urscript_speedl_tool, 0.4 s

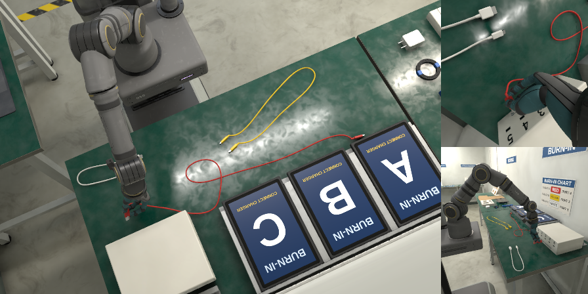R -348 1236 253, -62 63 -48, 62 76 19, 1, tips 14 33 103, 19 49 105, 1 46 104. Base. Camera 2081, -6 94 33, 100 7 0

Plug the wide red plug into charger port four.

speedl(in_tool([-0.022, 0.012, 0.015, 0.60, -0.09, -0.27]), a=5)
rq_move(255)
set_thumb([0.000, 0.000, 0.000])
set_index([0.000, 0.000, 0.000])
set_middle([0.000, 0.000, 0.000])
set_base([0.000, 0.000, 0.000])
